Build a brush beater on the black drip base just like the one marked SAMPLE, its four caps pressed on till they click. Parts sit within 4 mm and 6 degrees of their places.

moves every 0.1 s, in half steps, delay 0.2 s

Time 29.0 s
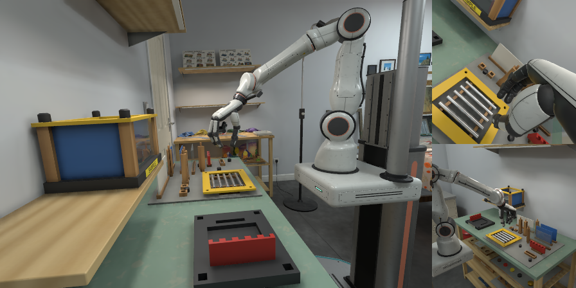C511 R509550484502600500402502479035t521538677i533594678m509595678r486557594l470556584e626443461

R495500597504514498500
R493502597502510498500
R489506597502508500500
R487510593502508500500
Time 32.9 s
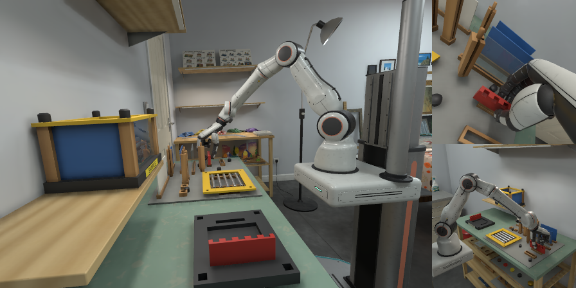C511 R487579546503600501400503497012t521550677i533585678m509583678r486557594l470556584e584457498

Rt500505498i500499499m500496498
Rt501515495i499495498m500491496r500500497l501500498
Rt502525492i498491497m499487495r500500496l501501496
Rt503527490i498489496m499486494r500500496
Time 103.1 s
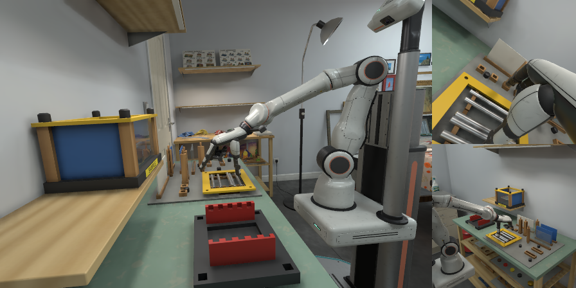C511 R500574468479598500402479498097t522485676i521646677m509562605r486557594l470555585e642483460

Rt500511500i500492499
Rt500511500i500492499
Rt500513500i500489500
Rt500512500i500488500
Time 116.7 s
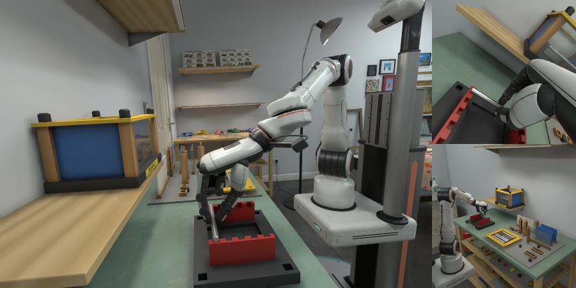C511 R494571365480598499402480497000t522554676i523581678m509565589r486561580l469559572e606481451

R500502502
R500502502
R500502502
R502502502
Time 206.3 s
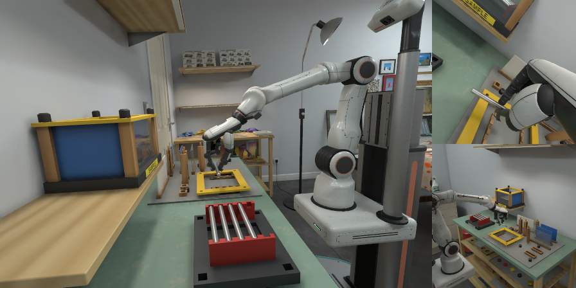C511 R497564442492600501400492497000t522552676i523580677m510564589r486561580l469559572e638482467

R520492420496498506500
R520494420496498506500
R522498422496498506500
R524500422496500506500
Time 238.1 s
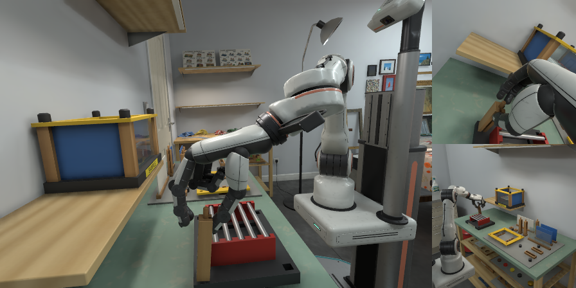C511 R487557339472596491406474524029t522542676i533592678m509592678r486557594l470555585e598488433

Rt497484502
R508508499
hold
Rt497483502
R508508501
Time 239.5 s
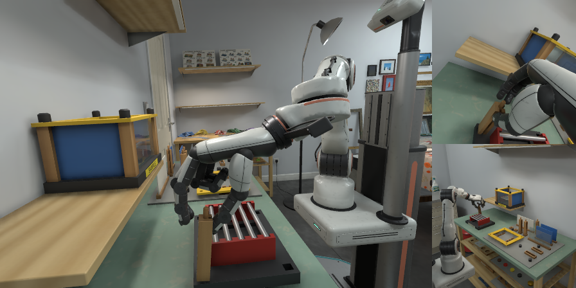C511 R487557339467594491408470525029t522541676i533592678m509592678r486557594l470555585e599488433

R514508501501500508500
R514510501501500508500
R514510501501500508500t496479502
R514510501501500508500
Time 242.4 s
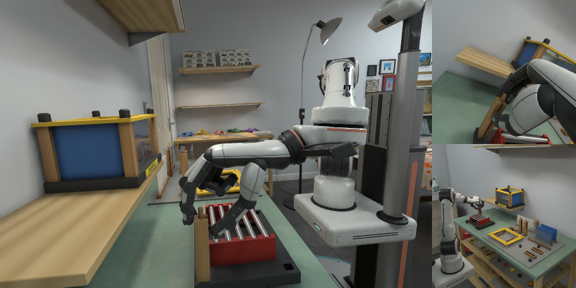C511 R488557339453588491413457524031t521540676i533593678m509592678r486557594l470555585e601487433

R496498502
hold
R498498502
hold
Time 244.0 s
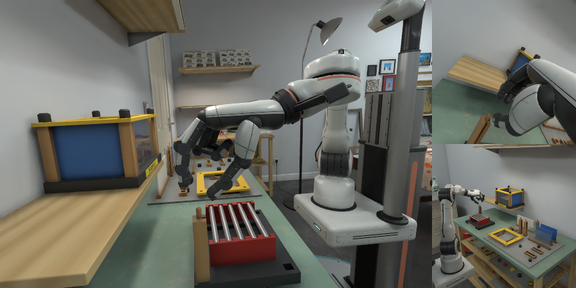C511 R488538343459591491410462521030t521540676i533593678m509592678r486557594l470555585e604484442

R502484556506490477500
R502490552506490479500
R501492544505492482500
R502494532503494486500
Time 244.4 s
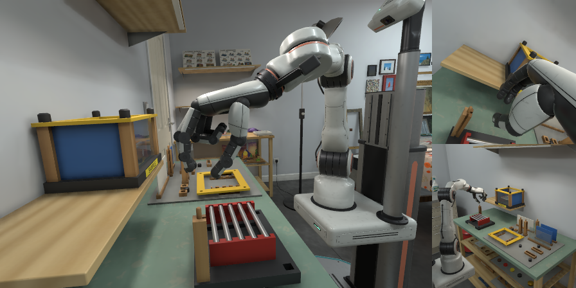C511 R490536353474596493404475513030t521540676i533593678m509592678r486557594l470555585e605482447

R502496524503496492500
R501498514502498496500
R502500506
hold
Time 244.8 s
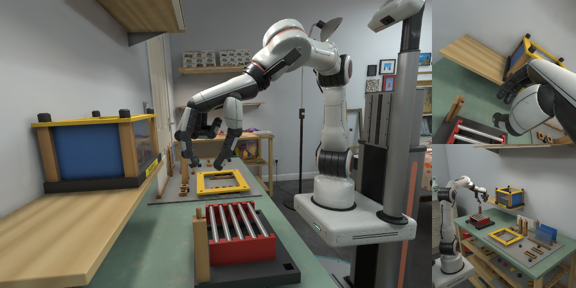C511 R491536361485599495401485507030t521540676i533593678m509592678r486557594l470555585e606482451

hold
hold
Rt500494501i500508502m499495497
Rt500478504i497526504m498479480
Rt500459502i493541501m499469453
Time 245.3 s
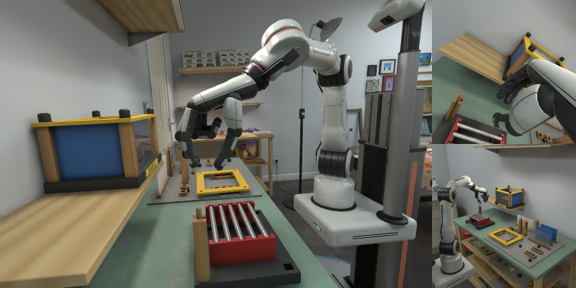C511 R491536361485599495401485507031t521540676i533593678m509592678r486557594l470555585e606482451

Rt500456497i490541496m500477445
Rt500469495i492526495m501495460
Rt500484496i495513496m501500481
Rm501500492
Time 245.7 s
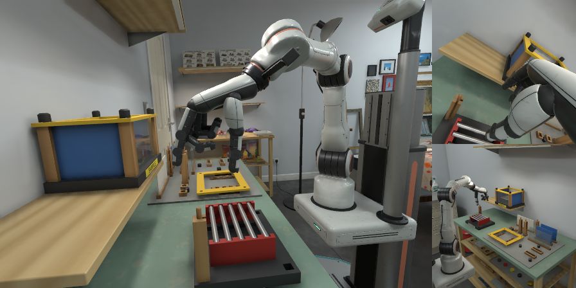C511 R491536361485599495401485507076t521500679i526635680m508560629r486557594l470555585e606482451

Rm501500494
Rt501502501i500498501
R499498512t500512502i500487502m500501498
R496498528502498498500t500517502i500482502
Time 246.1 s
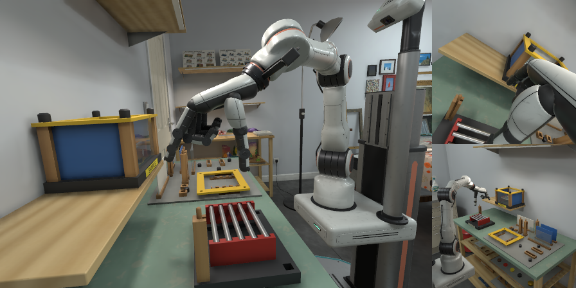C511 R491536361485599495401485507098t521485675i521648676m509561608r486557594l470555585e606482451

R494496549502498496500t500513500i500487500
R493494565502496496500t500509500i500490500
R490494579504496494500t500510500i500489500
R486494587504496494500t500512500i500488500
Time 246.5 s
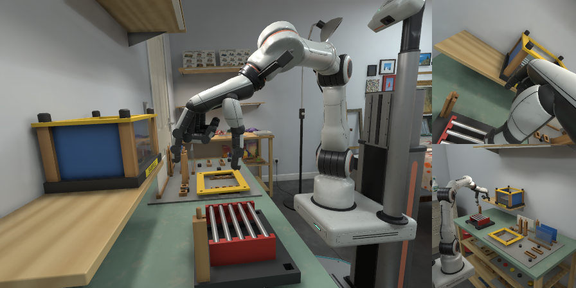C511 R490536368487599496401487506072t522502677i522630678m509562606r486557594l470555585e608481455

R485496591504496494500t500510500i500489500
R487496591504496494500t500509500i500488500
R485496591506496494500t500509500i500488500
R483496592506496496500t500509500i500488500
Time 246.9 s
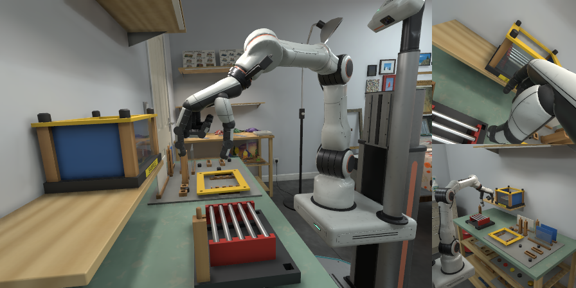C511 R487536387492600497400492502052t521515677i522614678m509562606r486557594l470555585e613480461

R483498590504496496500t500510500i500488500
R483500592504498496500t500510500i500488500
R481498592502498496500t500511500i500489500
R481496592502500496500t500512500i500494500
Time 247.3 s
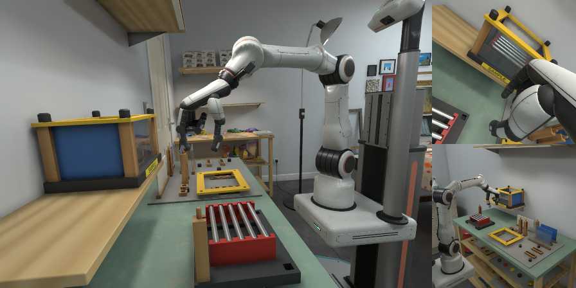C511 R484536404496600500400496498034t521525677i522601678m509562606r486557594l470555585e615480463

R481496592502500498500t500512500i500496500
R483498592502500498500t500503499i500495499m500500499r500500499l500500499
R481498592502500498500t500501500i500499500r500500501l500500499
R479500590t500502500r500500501l500499500
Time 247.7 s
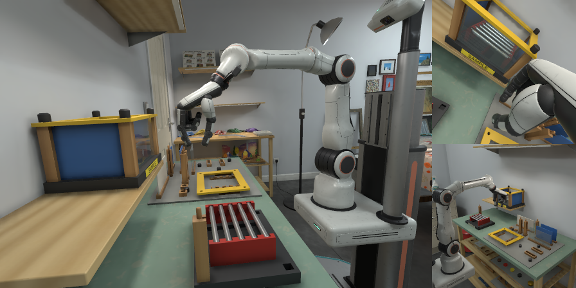C511 R480535427499600500400499497013t522541677i522590678m509562606r486557594l470555585e616480464

R477502590502502498500l500500501
R474502588m500500501
R474502588502500498500
R474506588r500500499
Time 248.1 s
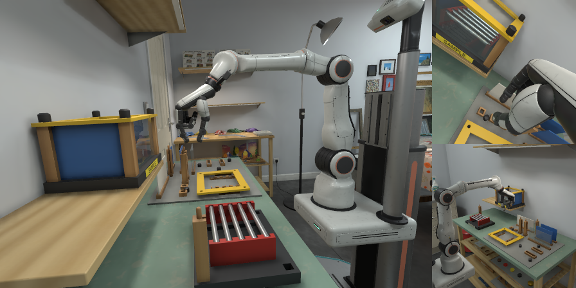C511 R475536446501600501400501497011t522543677i522589678m509562605r486557594l470555585e611480465

R474508588
R474508588502502500500
R474508588
R474510586
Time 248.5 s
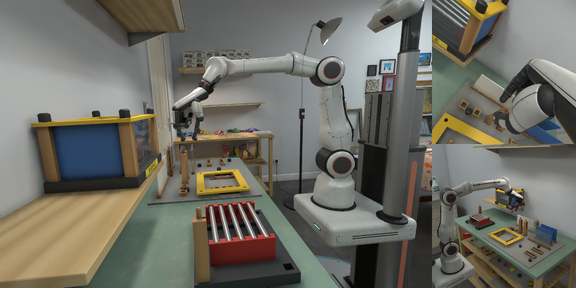C511 R469537465502600501400502497011t522543677i522589678m509562606r486557594l470555585e604481467

R476518576
R481528562
R487530541
R492524527
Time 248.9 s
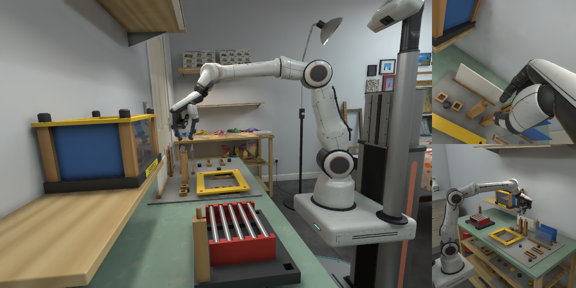C511 R463541483503600501400503497011t522543677i522589678m509562606r486557594l470555585e596483471

R497516514
hold
R502498500500500500500
hold
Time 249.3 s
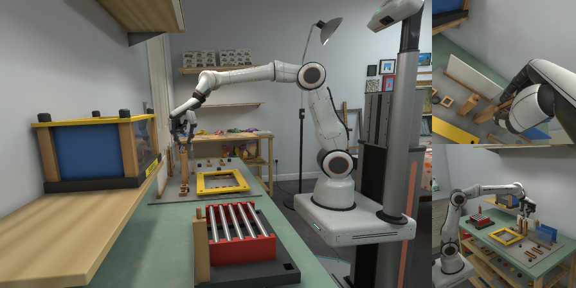C511 R461546488503600501400503497011t522543677i522589678m509562606r486557594l470555585e594483472

hold
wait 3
R504500498
hold
R502498498
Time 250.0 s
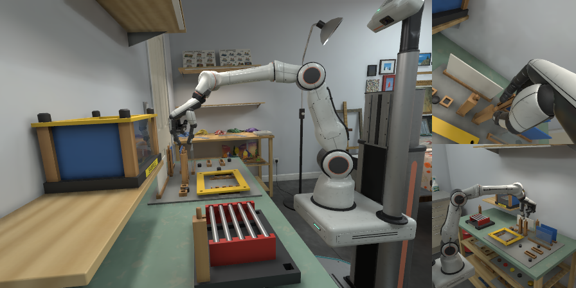C511 R461546488503600501400503497011t522543677i522589678m509562606r486557594l470555585e594483472

hold
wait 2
R502500502
R502504502
R500508502
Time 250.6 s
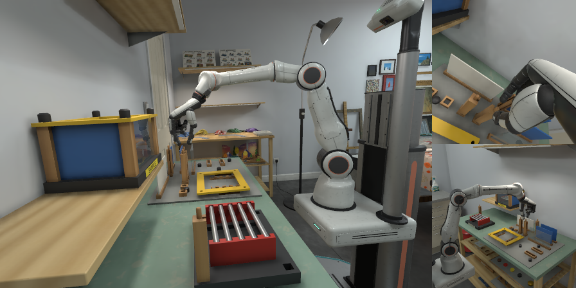C511 R461546488503600501400503497011t522543677i522589678m509562606r486557594l470555585e594483472

R500508502
R502508504
R502508502
R502510500
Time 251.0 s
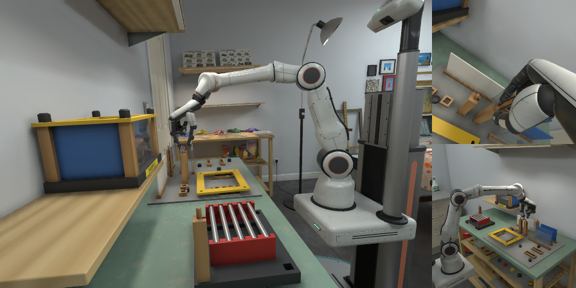C511 R461548488503600501400503497011t522543677i522589678m509562606r486557594l470555585e594483472

R502510500
R502510500
R502508500
R502506500
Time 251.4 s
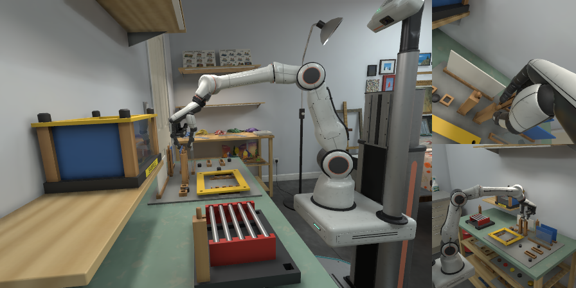C511 R461550488503600501400503497011t522543677i522589678m509562606r486557594l470555585e594483472

R502504500
hold
R502500500
hold
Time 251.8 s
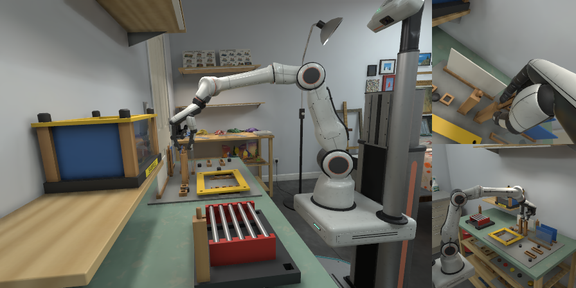C511 R461552488503600501400503497011t522543677i522589678m509562606r486557594l470555585e594483472

hold
Rt499505500i500494500
Rt499506500
Rt500506500i501493500
Rt500505500i501493500
Rt500505500i501494500
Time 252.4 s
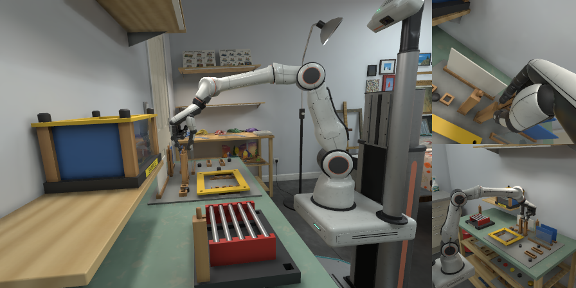C511 R461552488503600501400503497004t521547677i522585679m509562606r486557594l470555585e594483472

Rt500505500i501493500
Rt500504498i500495498m500500499l500500499
Rt501508497i501490496m500500496r500500497l500501497
Rt501513495i502487494m500499495r500500496l501501496
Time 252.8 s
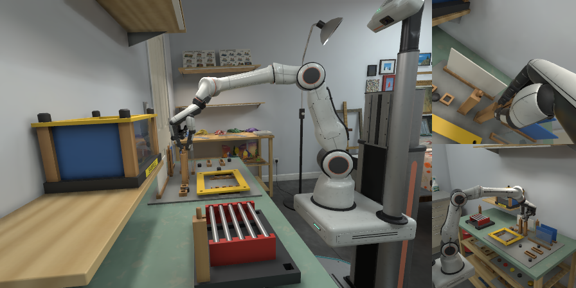C511 R461552488503600501400503497000t521552678i523579680m509562606r486557594l470555585e594483472

Rm500500495r500500496l501501496
Rm500500495r500500496l501501496
Rm500500495r500501496l501501497
Rm500500496r500501496l500501497
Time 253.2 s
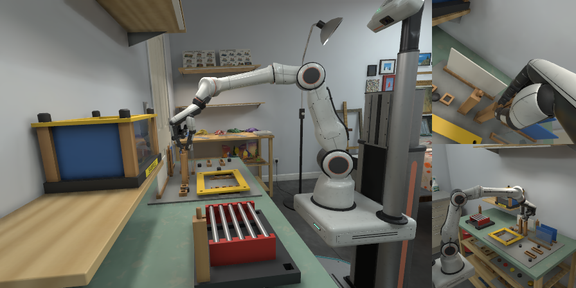C511 R461552488503600501400503497000t521553676i523578678m509562600r486557589l470557580e594483472

Rm500500496r500501496l500501497
Rm500500496r500501496l500501497
Rm500500496r500501496l500501497
R502496500t502512497m500501496l500501497
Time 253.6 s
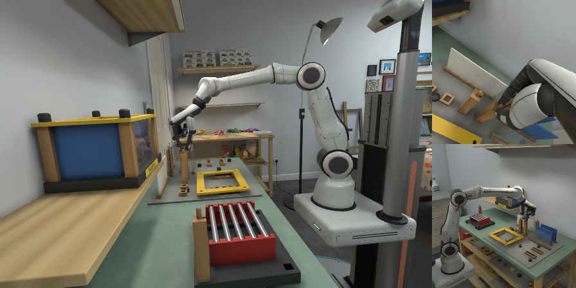C511 R461552488503600501400503497000t521553676i523578678m509562594r486558584l470558576e594483472

R502492500r499502498
R502490500m500502498r499502498
R502488500
R502486500
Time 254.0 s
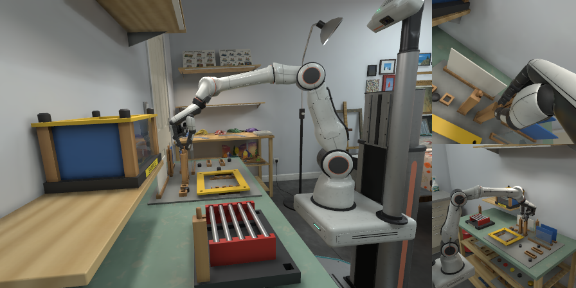C511 R461552488503600501400503497000t521553677i523578678m509563590r486560580l469559573e594483472

R502482500
R502482502
R502484502
R502484500
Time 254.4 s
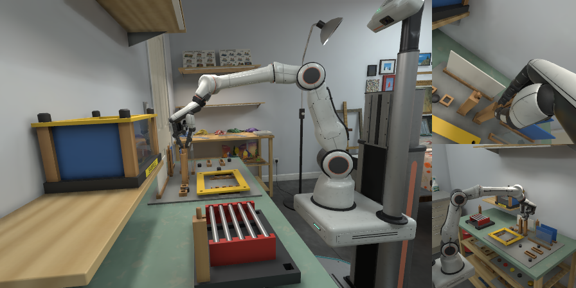C511 R461549488503600501400503497000t521553677i523578678m509564589r485560580l469560572e594483472

R502484500
hold
hold
hold
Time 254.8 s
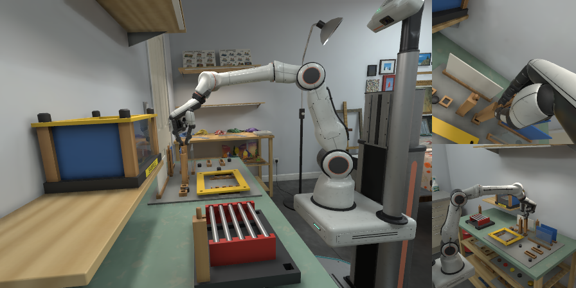C511 R461546488503600501400503497000t521553677i523578678m509564589r485560580l469560572e594483472

hold
R516494499
R532488500
R550480500
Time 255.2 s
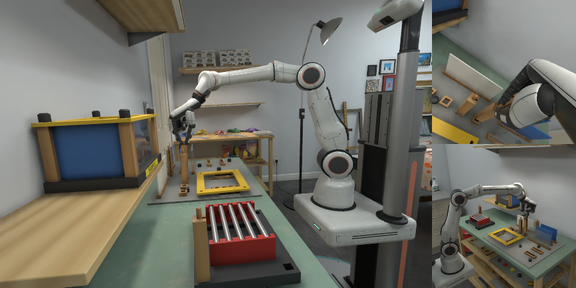C511 R462546488503600501400503497000t521553677i523578678m509564589r485560580l469560572e595483472

R562478495
R569476479
R569474463
R562474445
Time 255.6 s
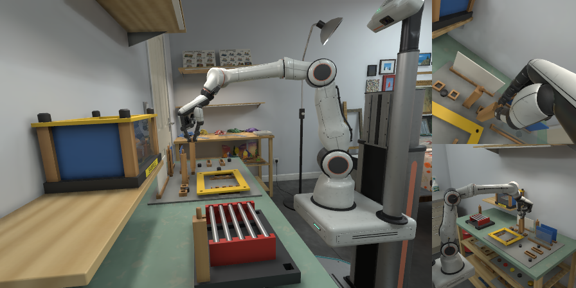C511 R474542486502600501400502497000t521553677i523578678m509564589r485560580l469560572e607480468

R551478432
R543480425
R538482421
R538486421
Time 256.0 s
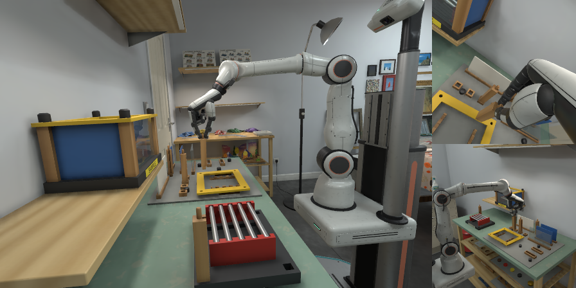C511 R486537473502600502400502498000t521553677i523578678m509564589r485560580l469560572e621480464

R538488421
R538490421
R538492419
R534490421
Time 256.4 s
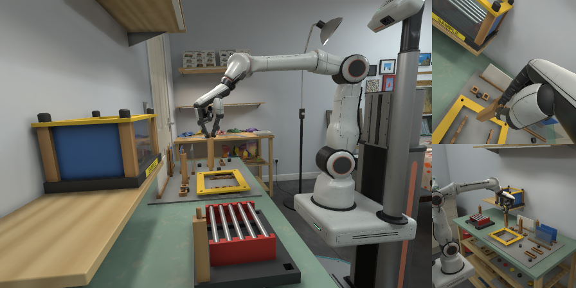C511 R494534455502600502400502498000t521553677i523578678m509564589r485560580l469560572e630480465

R530490420
R530492418
R530494420500498498500
R528494420
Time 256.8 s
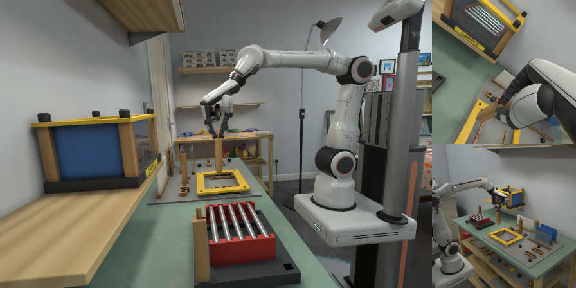C511 R501533438502600502400502498000t521553677i523578678m509564589r485560580l469560572e635481468

R526494418
R526494418498498498500
R526496418
R526496418
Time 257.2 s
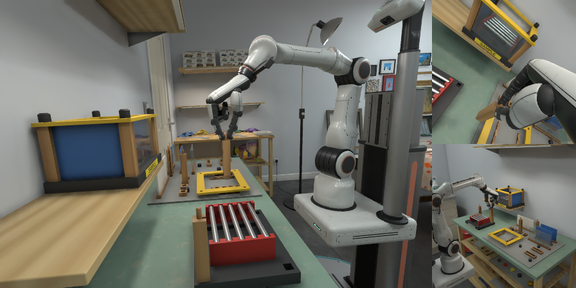C511 R507532419503600503400503497000t521553677i523578678m509564589r485560580l469560572e634481472

R526496418
R524496418
R524496418498498496500
R524498418
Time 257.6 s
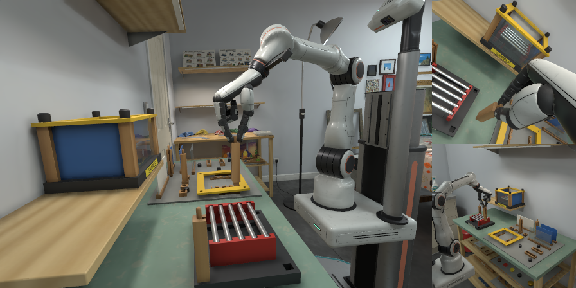C511 R512531401503600503400503497000t521553677i523578678m509564589r485560580l469560572e629480472

R524498420498500498500
R524500418
R522500420
R522500418
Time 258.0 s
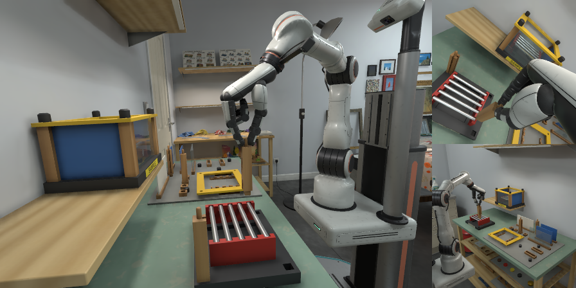C511 R517531385504600503400504497000t521553677i523578678m509564589r485560580l469560572e623480469

R522502416
R522502418
R522502418
R520502420
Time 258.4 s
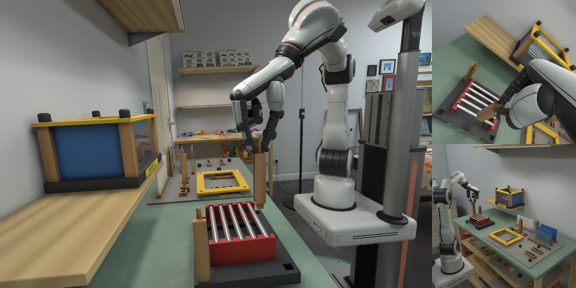C511 R522531366504600503400504497000t521553677i523578678m509564589r485560580l469560572e616480461

R520508420
R521522426
R518538441
R511550463
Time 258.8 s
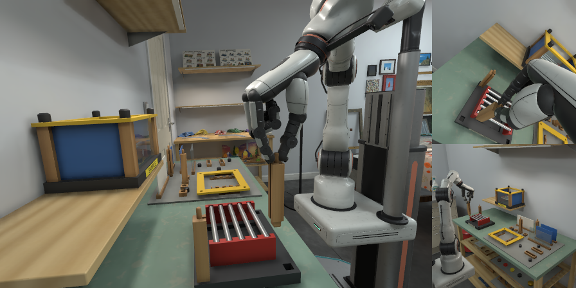C511 R527534346504600503400504497000t521553677i523578678m509564589r485560580l469560572e609482447

R505552486
R502542498
R500528502
R500514504
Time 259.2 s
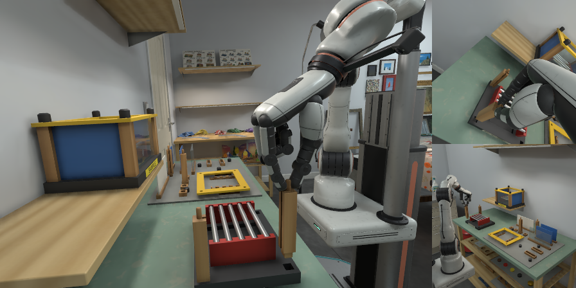C511 R528545341504600502400504497000t521553677i523578678m509564589r485560580l469560572e608483444

hold
hold
hold
hold
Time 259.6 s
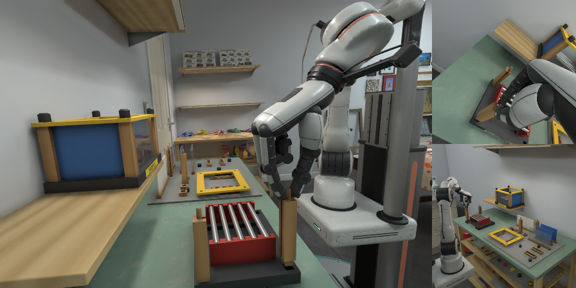C511 R528547341504600502400504496000t521553677i523578678m509564589r485560580l469560572e608482445

hold
hold
R500498504
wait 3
R502502502
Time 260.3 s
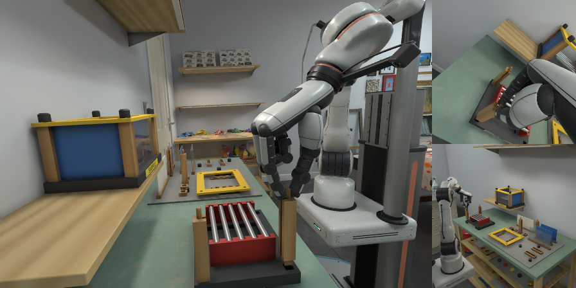C511 R528547341504600502400504496000t521553677i523578678m509564589r485560580l469560572e608482445

R504504502
R504504502500502500500
R504502502
hold
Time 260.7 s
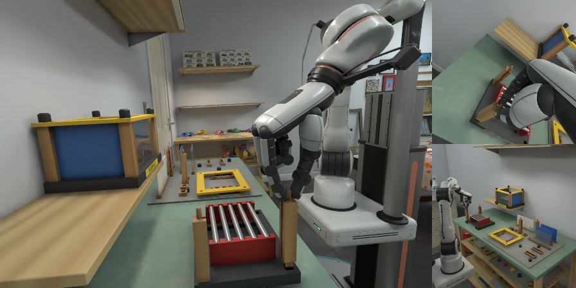C511 R529548341504600502400504497000t521553677i523578678m509564589r485560580l469560572e608482445

hold
hold
hold
R498498504
hold
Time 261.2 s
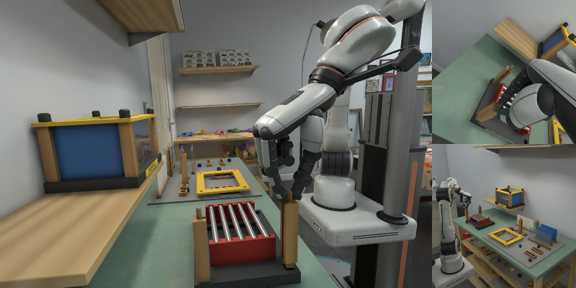C511 R529548341504600502400504497000t521553677i523578678m509564589r485560580l469560572e608482445

R500500502
hold
R500502502
R500502502
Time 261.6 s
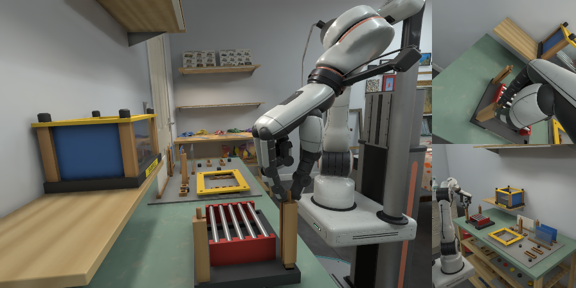C511 R529548341504600502400504497000t521553677i523578678m509564589r485560580l469560572e608482445

R500502502
R502502502
R502504502t501512496i502488496r500501499
R502506502
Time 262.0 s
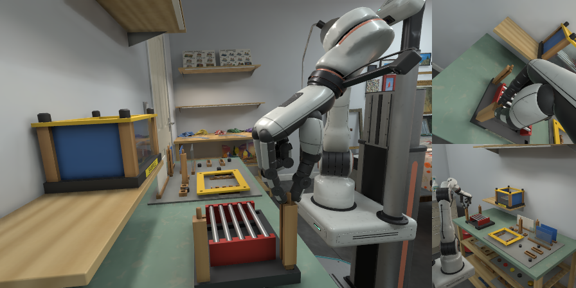C511 R529549341504600502400504497000t521553677i523578678m509564589r485560580l469560572e608482445

R500508502
R500506502
R500506502
R502504502
